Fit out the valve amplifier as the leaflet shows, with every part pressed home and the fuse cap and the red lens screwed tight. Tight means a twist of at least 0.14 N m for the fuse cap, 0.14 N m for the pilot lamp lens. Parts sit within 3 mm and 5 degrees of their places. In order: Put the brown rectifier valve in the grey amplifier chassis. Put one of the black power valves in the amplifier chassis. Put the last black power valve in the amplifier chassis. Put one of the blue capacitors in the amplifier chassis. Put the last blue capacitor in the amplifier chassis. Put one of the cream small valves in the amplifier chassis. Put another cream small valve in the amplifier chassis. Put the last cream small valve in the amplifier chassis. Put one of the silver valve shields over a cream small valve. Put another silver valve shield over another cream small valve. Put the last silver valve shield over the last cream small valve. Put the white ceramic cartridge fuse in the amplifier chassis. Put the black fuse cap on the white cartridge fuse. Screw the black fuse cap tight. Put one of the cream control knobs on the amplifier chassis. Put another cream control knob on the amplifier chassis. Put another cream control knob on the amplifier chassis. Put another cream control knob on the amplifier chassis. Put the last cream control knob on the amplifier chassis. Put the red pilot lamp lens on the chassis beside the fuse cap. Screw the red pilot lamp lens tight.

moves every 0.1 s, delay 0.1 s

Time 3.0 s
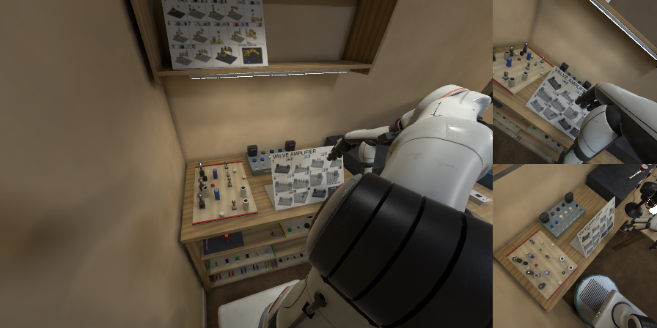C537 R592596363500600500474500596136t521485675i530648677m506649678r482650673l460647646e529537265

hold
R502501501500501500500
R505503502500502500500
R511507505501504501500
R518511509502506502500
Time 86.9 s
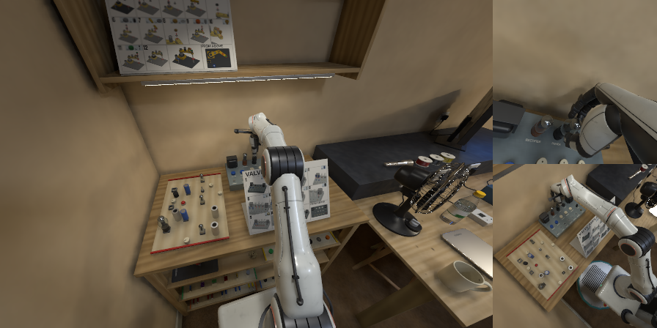C538 R512645471502600502510498599032t521538676i534592677m508591678r485561580l469559572e522568334

R500498498
R501499497
hold
hold
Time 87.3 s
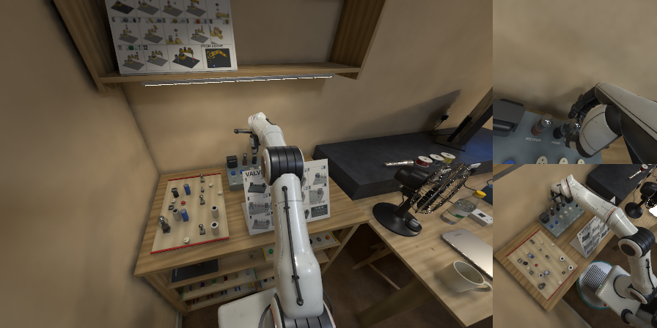C538 R512645470503600502510498600032t521538676i534592677m508591678r485561580l469559572e522567333

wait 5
R499499499
hold
hold
hold
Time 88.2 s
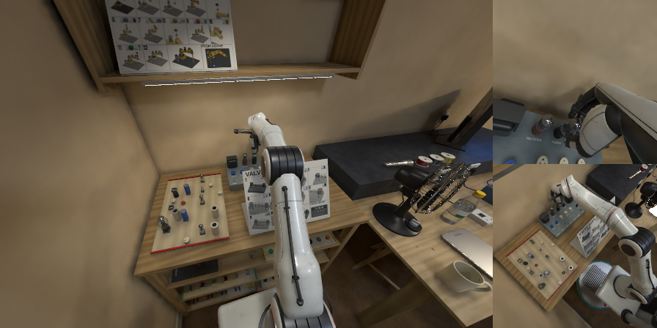C538 R512645470503600502510498600032t521538676i534592677m508591678r485561580l469559572e522567333

hold
R500499500
R500499500500500501500
hold
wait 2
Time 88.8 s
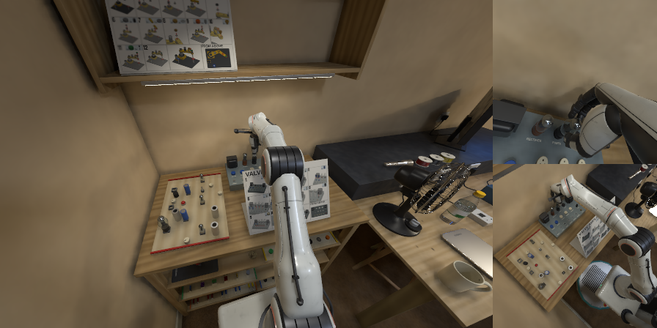C538 R510645471502600502510498600032t521538676i534592677m508591678r485561580l469559572e520568335

R500500499
hold
R500501499
hold
R500499499
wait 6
R500500499
R500501499
R500502499
R500503499
hold
hold
hold
R500502499
R501502499
R501501499
R500500498
R500500498
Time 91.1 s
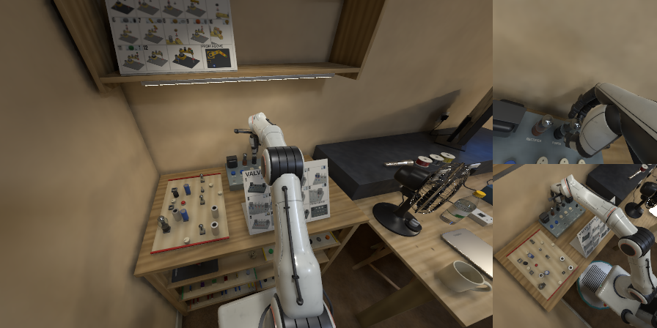C538 R510645472502600502510498600032t521538676i534592677m508591678r485561580l469559572e520568335

R500499498
R499499498
R499500499
R500500500
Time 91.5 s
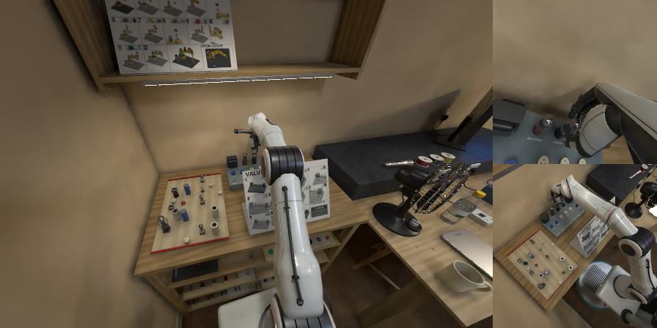C538 R511645470502600502510498600032t521538676i534592677m508591678r485561580l469559572e522567333

R501502500
R501503499
R501503499
R501504499
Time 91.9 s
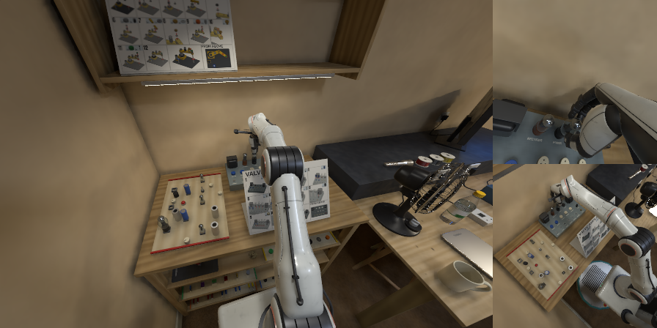C538 R510645471502600502509498600032t520538676i534591677m508591678r485561580l469559572e520568335

R501504499500500500500
R501505499499499500500
R501506499
R501506499498499500500
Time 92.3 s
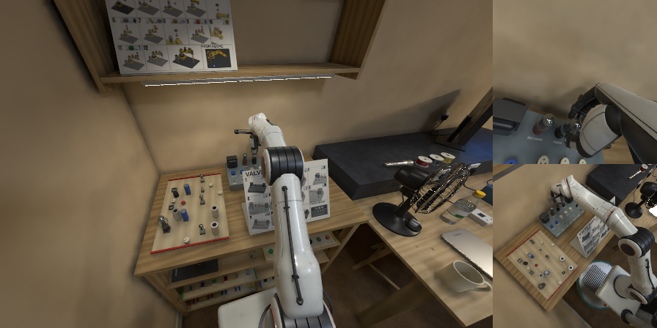C538 R510646471502600501508499600032t520538676i534591677m508591678r485561580l469559572e520568335

R500506499498498500500
R500508499499498500500
R501509498
R501510498499499499500
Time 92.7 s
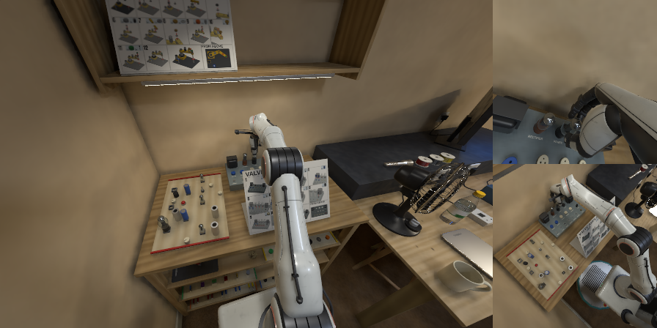C538 R510647471502600500506500600032t521538676i534591677m508591678r485561580l469559572e521569336

R500510498
R500511498
R501511498499499500500
R501510498
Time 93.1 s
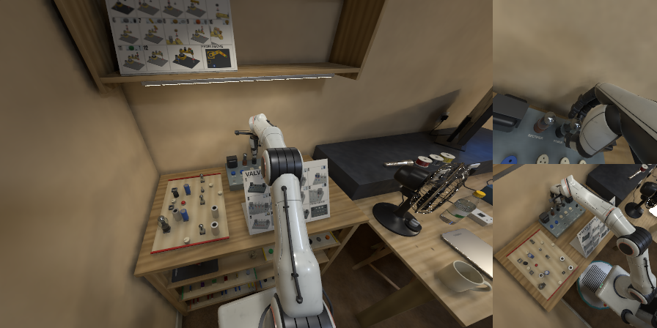C538 R510648472503600499505500600032t521538676i534591677m508591678r485561580l469559572e521570337

R501510498499500500500
R500511498
R500512498
R500512497498500500500
R500499500500500500500
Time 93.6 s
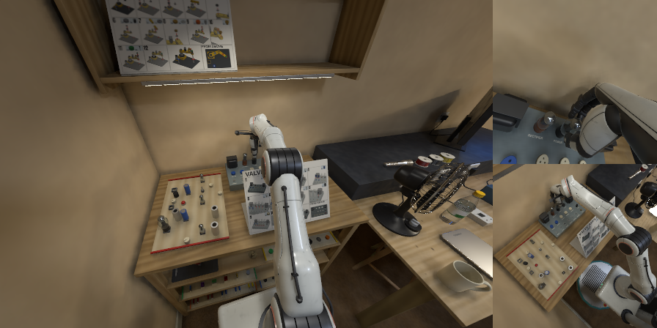C538 R512649471503600499504501600032t521538676i534592677m508591678r485561580l469559572e523572337

hold
R500500499
hold
hold
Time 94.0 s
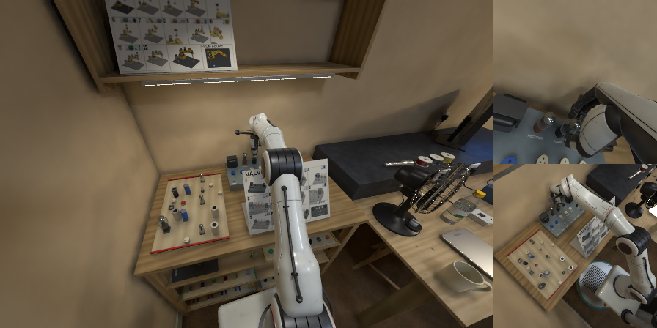C538 R511648471503600499505501600032t521538676i534592677m508591678r485561580l469559572e522570336

R500499499
R500498499
hold
R500497499
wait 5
Rt501516496i499493498m500492497
Rt500501500i500499500m500499500
Rt500499500i500501500m500501500
Rt500499500i500502500m500501500
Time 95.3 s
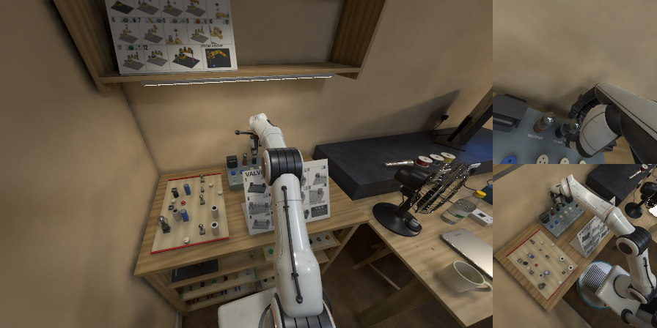C538 R511648470503600499505501600033t521538676i534592677m508591678r485561580l469559572e522570335

Rt500499500i500502500m500502500
Rt500498500i500503500m500503500
Rt500492499i500509500m500511499r500499502l501498503
Rt500491500i500509500m500511499r500497509l501496505
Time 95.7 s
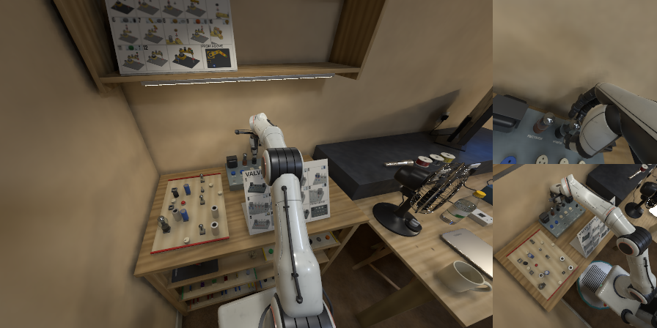C538 R510647472503600499505500600038t521535677i534595678m508594679r485561580l469559572e521570336

Rt500494500i500507500r500499507l501497508
Ri500503500r500499504l500499504
Rr500500503l500500502
Rr500500503l501500502
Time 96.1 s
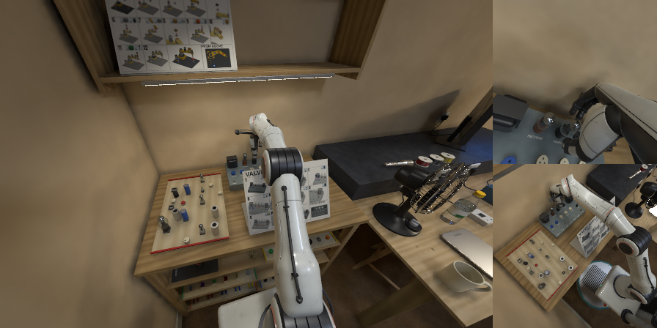C538 R510647472503600499505501600056t521527676i534604678m508605678r485559587l469556579e521570336

Rm501500500r500500503
Rr500500503l501500502
Rl500500503
Rr500499502
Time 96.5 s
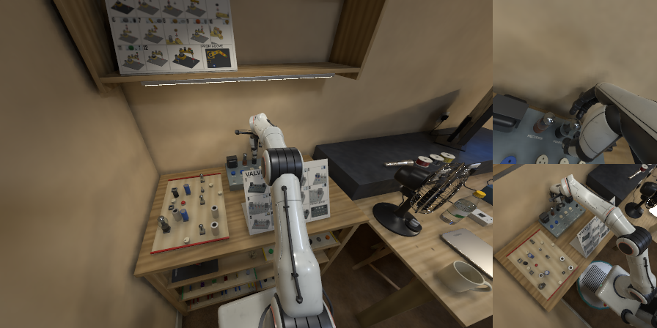C538 R510647472503600499505501600056t521527676i534604678m509605678r486558591l470556582e521570336

Rr500499502l500500502
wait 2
R500494499
R500488499
R500479499
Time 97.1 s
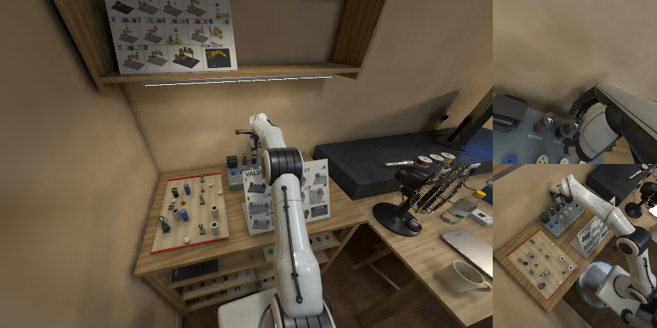C538 R511647471503600499505501600056t521527676i534604678m509605678r486557594l470556584e522570335

R500472498
R498465497500499500500
R494464493500498500500
R485474486500496500500
